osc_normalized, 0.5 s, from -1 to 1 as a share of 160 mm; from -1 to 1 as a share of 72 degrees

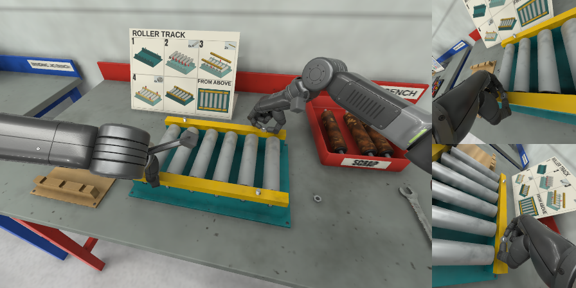R 635 -19 68, 0 0 -100, 37 93 0, 6, tips 17 33 106, 18 63 108, 6 44 74, -10 40 66, -21 39 60. L 417 238 68, 0 0 -100, -85 -53 0, 6, tips 18 -32 107, 18 -62 108, 6 -44 74, -10 -40 66, -21 -39 59. Base. Camera 156 19 468, 70 16 -70, 20 -98 -3

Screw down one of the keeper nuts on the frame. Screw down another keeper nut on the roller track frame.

[-0.001, -0.004, -0.003, -0.001, 0.002, -0.101, 1.00, 0.005, 0.039, -0.012, 0.005, -0.039, -0.013, 0.001, 0.005, -0.032, 0.001, 0.001, -0.034, 0.008, 0.004, -0.029, 0.003, 0.002, 0.002, -0.002, 0.002, -0.100, 1.00, 0.006, -0.030, -0.012, 0.011, 0.026, -0.014, 0.002, 0.001, -0.035, 0.000, 0.000, -0.028, 0.007, -0.005, -0.027, 0.000, 0.000, 0.000]
